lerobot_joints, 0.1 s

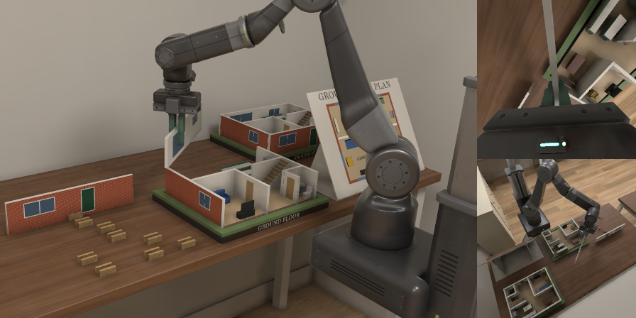R joints -37 36 75 -1 69 89, 525 266 966, 0 -1 -100, -79 -61 1, 8. Torso joints 410. Base. Camera -667 1121 1460, 70 -63 -35, -65 -76 6
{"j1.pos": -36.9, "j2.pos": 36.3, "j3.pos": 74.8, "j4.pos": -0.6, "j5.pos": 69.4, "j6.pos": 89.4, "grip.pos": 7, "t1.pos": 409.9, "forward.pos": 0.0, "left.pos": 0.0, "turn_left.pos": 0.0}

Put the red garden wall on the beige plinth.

{"j1.pos": -34.3, "j2.pos": 34.6, "j3.pos": 77.2, "j4.pos": -1.0, "j5.pos": 68.8, "j6.pos": 108.9, "grip.pos": 0, "t1.pos": 409.9, "forward.pos": 0.0, "left.pos": 0.1, "turn_left.pos": 0.0}
